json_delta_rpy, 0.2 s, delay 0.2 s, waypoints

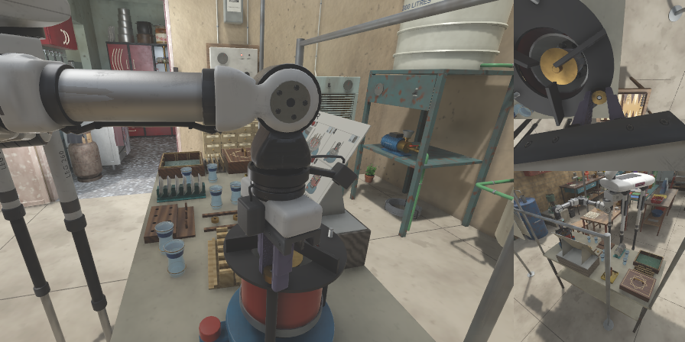R 840 -135 225, 0 0 -100, 67 -75 0, 24. Base. Camera 885 -407 471, -24 91 -35, 97 26 2

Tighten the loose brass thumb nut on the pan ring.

{"arm": {"position": {"x": 0.2, "y": -0.1, "z": 2.2}, "rotation": {"roll": 0.0, "pitch": 0.0, "yaw": -0.9}, "grip": 0.31}, "base": {"forward": 0.0, "left": 0.1, "turn_left": 0.0}}
